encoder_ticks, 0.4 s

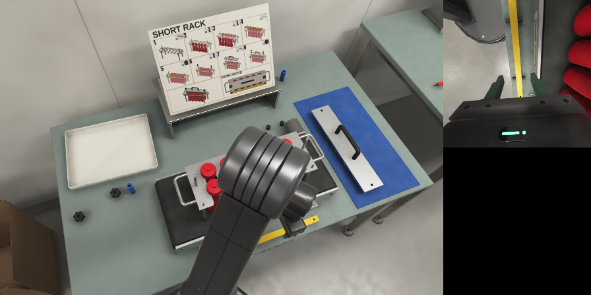R joints 62 40 108 0 32 38, 183 -376 131, 0 0 -100, 99 -17 0, 58. Torso joints 467. Base. Camera 40 -63 1082, 42 -26 -87, -51 -86 1
2755,2507,3274,2042,2411,2481,58,467,0,0,2048

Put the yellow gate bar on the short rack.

2755,2559,3278,2042,2356,2482,38,467,0,0,2048
